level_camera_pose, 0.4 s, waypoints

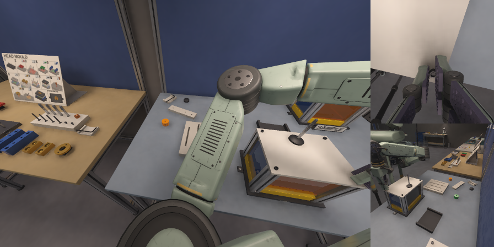R 448 314 124, 0 100 1, 100 0 9, 7. Base. Camera 500, 0 70 71, 100 0 0
R612579281500600501600500509007 B500500500

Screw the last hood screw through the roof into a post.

R612579281501600501562500422007
